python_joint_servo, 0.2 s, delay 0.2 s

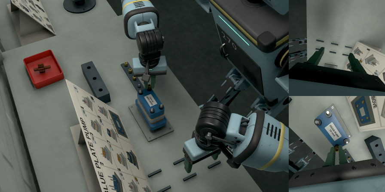R joints 123 18 -93 99 -82 89 11, 460 -31 150, 0 0 -100, 94 -35 0, 12. L joints 120 60 -82 106 97 -102 -42, 473 324 198, 0 0 -100, 100 1 0, 78. Torso joints 430. Base. Camera 775 598 992, -26 -55 -79, -90 44 -1
right.servo_j([2.138, 0.321, -1.616, 1.725, -1.431, 1.552, 0.187])
right.gripper.move(0.012)
left.servo_j([2.100, 1.041, -1.431, 1.853, 1.691, -1.783, -0.732])
left.gripper.move(0.078)
torso.move(0.430)
base.move(0.000, 0.000, 0.000)

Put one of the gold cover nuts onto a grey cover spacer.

right.servo_j([2.163, 0.320, -1.650, 1.719, -1.407, 1.523, 1.099])
right.gripper.move(0.000)
left.servo_j([2.098, 1.040, -1.432, 1.851, 1.690, -1.782, -0.733])
